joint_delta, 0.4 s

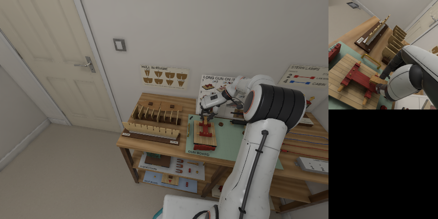R joints 15 37 83 11 88 -143, 641 -28 887, -1 -1 -100, 4 100 -1, 2, tips 21 50 176, 22 84 178, 9 64 89, -14 60 80, -31 59 73. Torso joints 467. Base. Camera 24 167 1538, 71 9 -70, 13 -99 0

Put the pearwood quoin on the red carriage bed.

R502504502509495493498t502517494i503483494m500499501r500500500l501500501 B500500500
